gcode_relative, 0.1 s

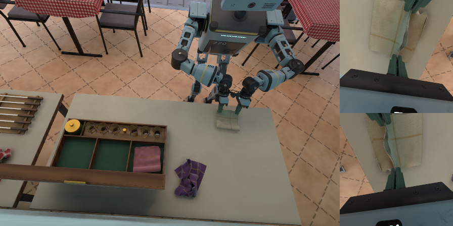R 595 -49 46, 37 7 -93, 93 0 37, 2. L 597 65 45, 37 -7 -93, -93 0 -37, 2. Base. Camera 1213 -401 1022, -50 3 -86, -6 100 6

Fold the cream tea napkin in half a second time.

T1 G91 G1 X-5.7 Y0.1 Z-3.8 A0.0 B0.0 C0.0 S0.0
T2 G91 G1 X-5.9 Y0.1 Z-4.8 A0.0 B0.0 C0.0 S5.7
